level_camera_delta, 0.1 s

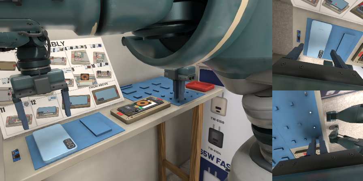R 151 246 641, 0 100 -1, 61 -1 -79, 12. L -244 197 414, 0 100 0, 80 0 61, 92. Base. Camera 271, -2 31 95, 100 6 0

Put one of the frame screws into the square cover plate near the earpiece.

R500502500
